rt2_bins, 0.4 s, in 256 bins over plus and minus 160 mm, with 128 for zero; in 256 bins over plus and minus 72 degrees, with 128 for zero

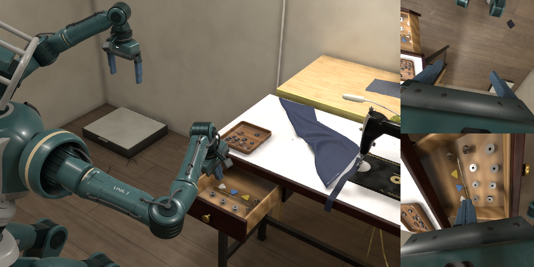R 472 -429 106, 34 -3 -94, -94 2 -34, 0. L 479 -40 344, 0 0 -100, 0 100 0, 110. Camera -511 -1137 1045, 66 52 -54, 61 -79 -1

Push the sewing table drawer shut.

0 72 115 131 125 114 128 255 128 128 128 128 128 128 0
